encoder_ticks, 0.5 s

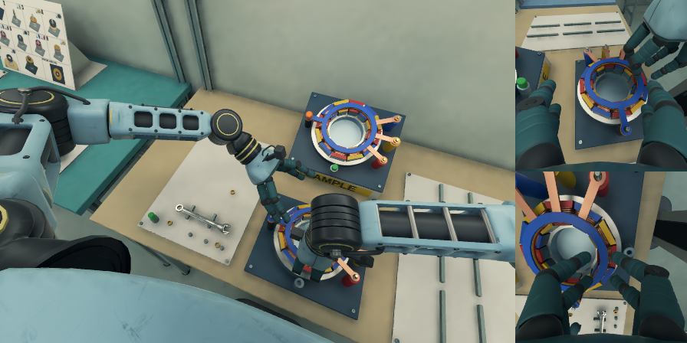R joints 77 24 -104 126 -115 83 107, 290 -26 991, 7 -1 -100, -100 1 -7, 24, tips 19 -20 131, 19 20 131, -19 20 131, -19 -20 131. L joints 68 56 -95 107 128 -42 12, 397 49 1030, -12 -81 -57, -99 15 0, 112, tips 18 66 131, 19 -66 131, -19 -66 131, -19 66 131. Torso joints 842. Base. Camera 119 28 1529, 51 21 -83, 38 -93 0
2927,2320,863,3482,739,2994,3260,24,19,-20,131,19,20,131,-19,20,131,-19,-20,131,2822,2680,967,3263,3504,1570,2187,112,18,66,131,19,-66,131,-19,-66,131,-19,66,131,842,0,0,2048

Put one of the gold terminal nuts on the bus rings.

2942,2391,866,3518,748,2982,3222,24,19,-20,131,19,20,131,-19,21,131,-19,-20,131,2901,2740,892,3357,3347,1642,2401,101,19,55,131,19,-58,131,-19,-54,132,-19,55,132,842,0,0,2048
